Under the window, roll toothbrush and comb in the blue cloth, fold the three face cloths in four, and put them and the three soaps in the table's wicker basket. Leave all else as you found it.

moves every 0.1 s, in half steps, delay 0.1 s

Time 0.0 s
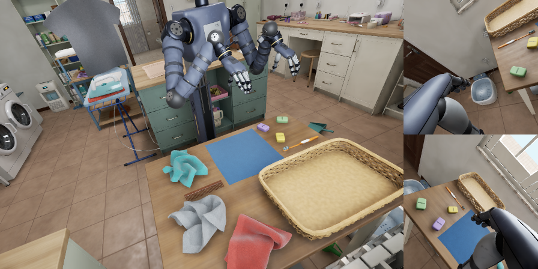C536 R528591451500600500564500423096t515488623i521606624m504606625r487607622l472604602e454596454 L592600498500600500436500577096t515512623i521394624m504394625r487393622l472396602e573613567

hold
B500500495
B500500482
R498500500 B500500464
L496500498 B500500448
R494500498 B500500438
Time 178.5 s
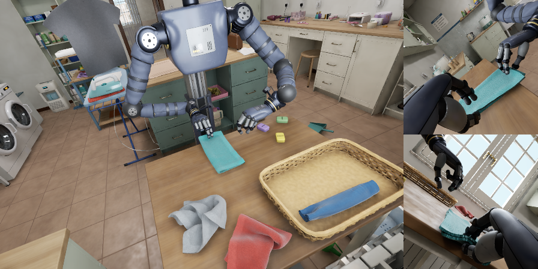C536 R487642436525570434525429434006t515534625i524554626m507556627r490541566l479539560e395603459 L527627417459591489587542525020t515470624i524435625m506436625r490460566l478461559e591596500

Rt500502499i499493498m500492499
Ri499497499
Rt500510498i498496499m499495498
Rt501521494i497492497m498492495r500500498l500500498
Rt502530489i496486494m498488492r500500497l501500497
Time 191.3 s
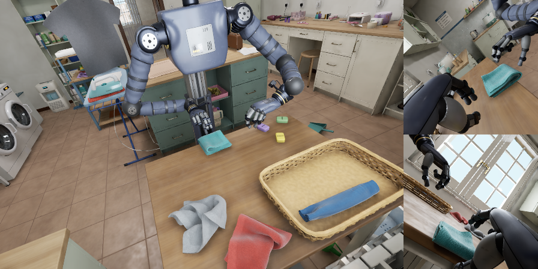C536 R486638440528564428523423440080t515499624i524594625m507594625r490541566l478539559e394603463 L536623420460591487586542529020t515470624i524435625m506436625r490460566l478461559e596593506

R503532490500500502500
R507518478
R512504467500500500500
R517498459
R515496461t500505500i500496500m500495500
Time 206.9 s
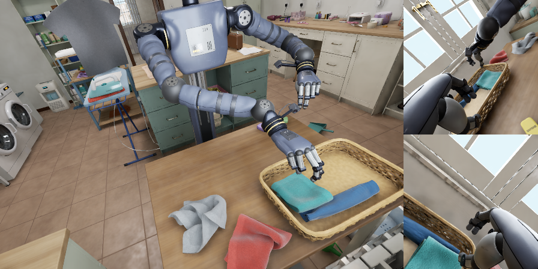C536 R558614341518588457534453419045t515517624i524577625m506576625r490541566l478539559e465567409 L583604417489591459522542588030t515475624i524431625m507431625r490460566l478461559e609574535

R470502500500494500500i500499500 L495496478502496500500t500502500i500499500m500499500
R438502502500488502500t500501500i500500501 L493490457506490498500t500503500i500498500m500497500
R422504499502486502500i500499500 L492486445506488498500i500498500
R422506499504484500500e405494476 L490486445506488498500t500503500i500497500m500497500
R426506501504484500500m500499500 L493486447506488498500
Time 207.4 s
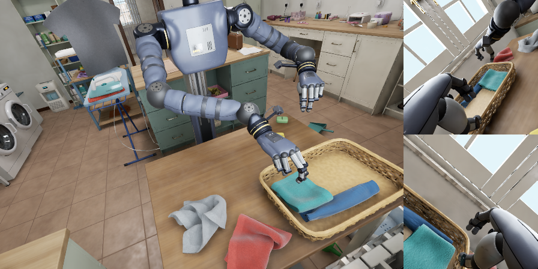C536 R544615341522589459543454422044t515518624i524576625m506577625r490541566l478539559e447567404 L582602406493592462515538591035t515478624i524428625m507428625r490460566l478461559e606583523

R428502503502484502500m500499500 L495486450506488498500t500503500i500497500m500498500
R430502505502484502500i500499500 L497486450504488498500
R426504501502484500500t500501500i501500500 L493488447504488498500t501503500i500498500m500498500
R426504501502484500500t500505500i500498500m500498500r500500499e420480499 L484492439506486500500
R426504501502484500500t499500500i500501500m499500500r500499500 L476494430508486501500t500503500i500497500m500497500
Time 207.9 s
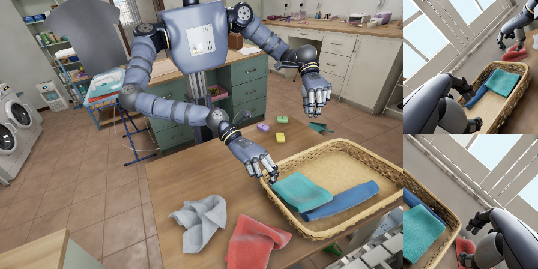C536 R525615342526589464554455429041t515519624i524575625m506575625r490541566l478539559e424564402 L580599392497594467505533594042t515482624i524425625m507425626r490460566l478461559e600589504

R428502499502484502500t500504500i499498500m500498500 L475494426508486501500i500498500
R428504501504484502500t500499500i500499500m500499500r500500501 L477494426508486501500t500503500i500497500m500497500
R428502501504484500500i500499500m501500500 L477496426508484501500
R432502502502486500500 L475496426508484501500t500503500i500497500m500497500
R456502501m500501500 L475494426508486501500
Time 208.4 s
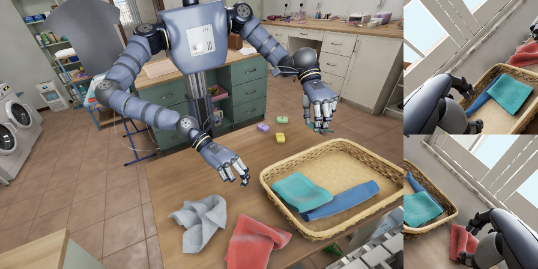C536 R506616343530590469564457436040t515520624i524574625m507574625r490540566l478539559e406558405 L573598372500597475492525596049t515485624i524421625m507421626r490460566l478461559e589588480

L477494426508486501500t500503500i500497500m500497499
L477498426508484501500
L477498426508484501500t500503500i500497500m500498500
R500500500 L477496426508486501500
L477494426506486500500t500503500i500497500m500497500
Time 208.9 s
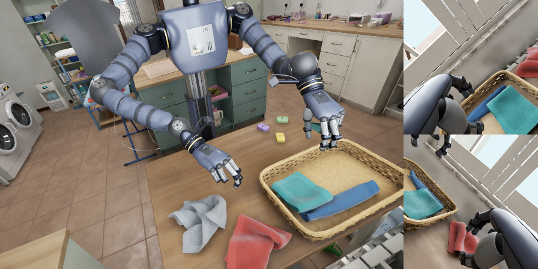C536 R504616343530590470565457437040t515519624i524574625m506575625r490540566l478539559e404558405 L567597353502599484478516596057t515489624i524417625m507418625r490460566l478461559e576579459

R498500500500498500500 L475496426506486498500
L476496432506486500500i500499500
L487498457504490500500
hold
hold
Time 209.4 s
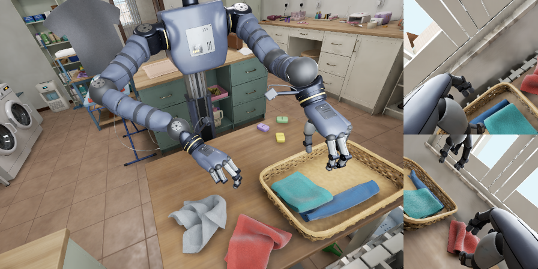C536 R503617343531590470565457437040t515519624i524574625m506575625r490540566l478539559e404557405 L562597339504599489469511594061t515491624i524416625m507415625r490460566l478461559e564567446

hold
hold
hold
hold
R500498500 L500504500
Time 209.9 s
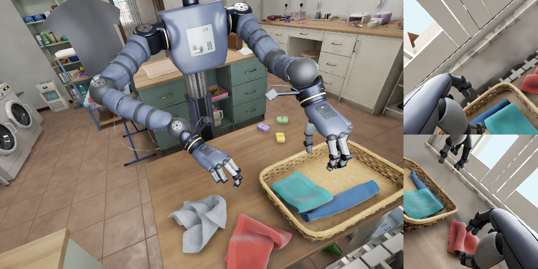C536 R504616343531590470565457437040t515519624i524574625m506575625r490540566l478539559e404557405 L563597339504599488469512594061t515491624i524416625m507415625r490460566l478461559e565568446

Re498496496 L500512500e502510500
Re496498494 L500520502e502520500
R500498500e494504494 L500524500e502528500
Re494506496 L500528500e500530500
Re494508496 L500534500e500534500
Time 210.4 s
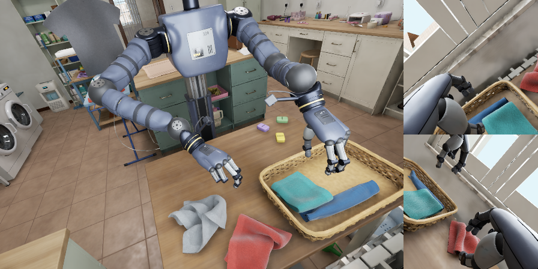C536 R504616343531590470565457437040t515519624i524574625m506575625r490540566l478539559e403558404 L563602339504599488469512594061t515491624i524416625m507415625r490460566l478461559e565573446

Re494508496 L500536500e500538500
Re494510496 L500540500e500542500
Re494510496 L500540500e500542500
Re496510498 L500542500e500542500
Re496512498 L500540500e500542500
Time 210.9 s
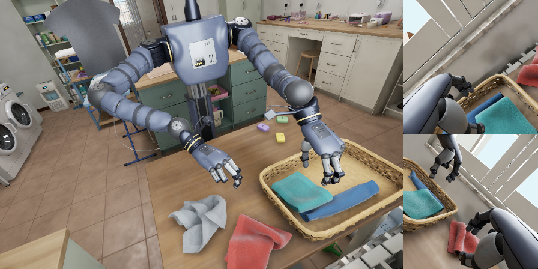C536 R504616343531590470565457437040t515519624i524574625m506575625r490540566l478539559e402561403 L563613339504599488469512594061t515491624i524416625m507415625r490460566l478461559e565584446

Re496512498 L500540502e500540500
Re496510498 L500536502e500538500
R500500500e498508498 L500532500e500534500
Re498510500 L500528500e500528500
Re498508500 L500522500e500522500
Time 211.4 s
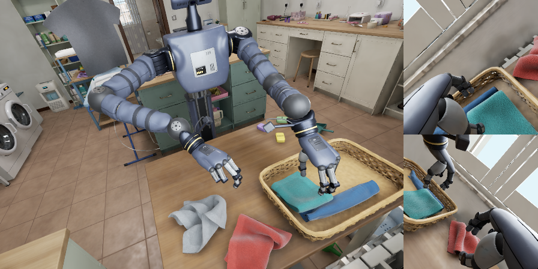C536 R504616343530590470565457437040t515519624i524574625m506575625r490540566l478539559e401564403 L563623339504599488469512594061t515491624i524416625m507415625r490460566l478461559e565593446

Re500506500 L500518500e500518500
L500512502
hold
hold
hold
L500508496492500497500t500499500
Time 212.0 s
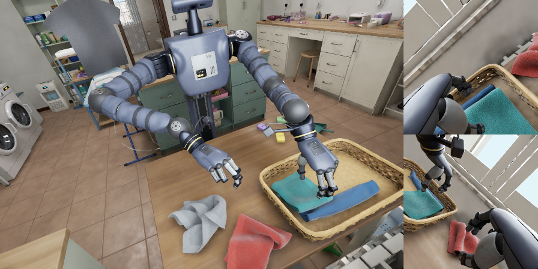C536 R504616343531590470565457437040t515519624i524574625m506575625r490540566l478539559e401565403 L563625339504599488469512594061t515491624i524416625m507415625r490460566l478461559e565596446

L501516492486500495500t500493500i500503500m500503500r500500499
L501522492482498495500t500496500i500504500
L499520492482498495500t500495500i500505500m500505500
L499520492482498493500t500497500i500505500m500505500
L497520492482498493500m500505500
